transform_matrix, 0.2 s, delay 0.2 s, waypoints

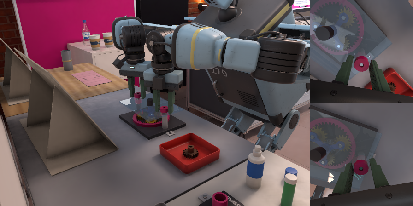R 497 -72 80, 0 0 -100, 54 -84 0, 34. L 493 92 81, 0 0 -100, -54 84 0, 34. Base. Camera 912 724 413, -48 -79 -38, -84 54 -4
right matrix: 0.841 0.542 -0.001 0.497 0.542 -0.841 0.003 -0.072 0.001 -0.004 -1.000 0.080; gripper: 0.034
left matrix: -0.840 -0.542 0.002 0.493 -0.542 0.840 -0.001 0.092 -0.001 -0.002 -1.000 0.081; gripper: 0.034
base: 0.000 0.000 0.000

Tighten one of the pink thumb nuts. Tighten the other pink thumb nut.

right matrix: 0.272 0.962 -0.004 0.496 0.962 -0.272 0.002 -0.072 0.001 -0.004 -1.000 0.080; gripper: 0.013
left matrix: -0.270 -0.963 0.002 0.492 -0.963 0.270 0.000 0.093 -0.001 -0.002 -1.000 0.081; gripper: 0.014
base: -0.001 0.000 0.000
